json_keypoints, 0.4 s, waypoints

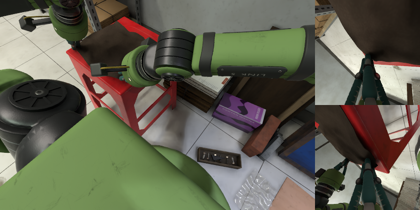R 264 307 437, -1 71 -70, 1 -70 -71, 7. L 250 524 436, 0 51 -86, 1 -86 -51, 4. Camera 101 43 771, 39 33 -86, 65 -76 0
{"right": {"points": [264.3, 222.2, 521.7, 263.4, 316.8, 446.7, 263.7, 297.8, 427.5]}, "left": {"points": [249.7, 462.9, 539.4, 249.7, 513.3, 429.8, 249.5, 534.2, 442.2]}}

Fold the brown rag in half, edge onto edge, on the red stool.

{"right": {"points": [264.3, 220.6, 518.3, 263.5, 312.8, 440.8, 263.6, 298.6, 426.5]}, "left": {"points": [250.0, 463.5, 538.0, 249.6, 515.1, 429.1, 249.5, 532.6, 439.4]}}
